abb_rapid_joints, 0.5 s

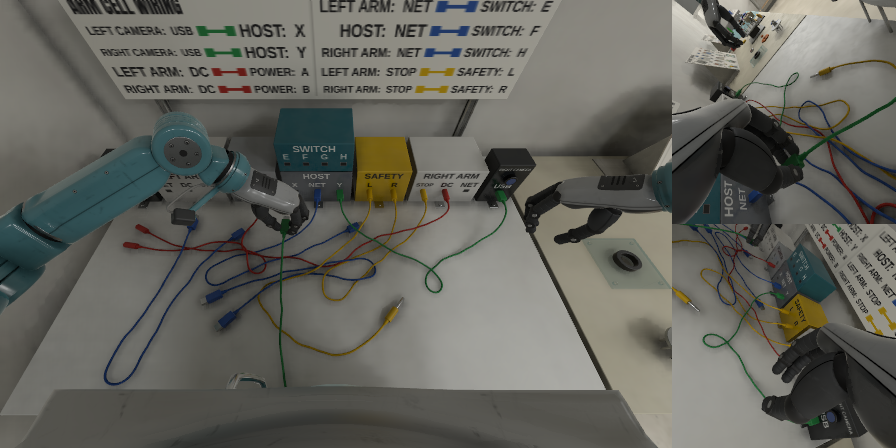R joints 78 95 -81 121 106 -49 -33, 373 -359 172, 0 0 -100, 64 77 0, 28, tips 15 25 125, 24 68 125, 7 69 126. L joints 56 42 -57 113 81 -71 -33, 415 100 124, 8 0 -100, 0 100 0, 11, tips 15 -33 124, 25 -59 126, 7 -59 125. Torso joints 352. Base. Head 0 55. Camera 127 1 547, 57 0 -82, 0 -100 0
T_ROB_R: MoveAbsJ [78.0,95.3,-80.8,120.8,106.3,-49.3,-32.6], vmax, fine, tool0;
T_ROB_R: g_MoveTo 28.1;
T_ROB_R: Set_thumb [14.8,25.4,124.6];
T_ROB_R: Set_index [24.1,68.4,125.3];
T_ROB_R: Set_middle [6.6,68.5,125.6];
T_ROB_L: MoveAbsJ [56.3,41.9,-56.7,112.8,80.5,-70.5,-32.8], vmax, fine, tool0;
T_ROB_L: g_MoveTo 11.1;
T_ROB_L: Set_thumb [15.4,-33.1,124.2];
T_ROB_L: Set_index [24.7,-58.8,125.6];
T_ROB_L: Set_middle [6.6,-59.5,125.1];
Set_torso [351.9];
Set_base [0.0,0.0,0.0];
Set_head [0.1,55.3];

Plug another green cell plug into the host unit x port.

T_ROB_R: MoveAbsJ [78.0,95.1,-80.8,120.6,106.2,-49.3,-32.6], vmax, fine, tool0;
T_ROB_R: g_MoveTo 27.9;
T_ROB_R: Set_thumb [14.6,25.5,124.6];
T_ROB_R: Set_index [24.1,68.6,125.3];
T_ROB_R: Set_middle [6.6,68.6,125.6];
T_ROB_L: MoveAbsJ [56.3,41.9,-56.7,112.6,80.5,-70.5,-33.0], vmax, fine, tool0;
T_ROB_L: g_MoveTo 0.0;
T_ROB_L: Set_thumb [18.2,-57.2,114.6];
T_ROB_L: Set_index [21.8,-45.6,120.6];
T_ROB_L: Set_middle [5.6,-48.2,119.5];
Set_base [11.1,0.1,0.0];
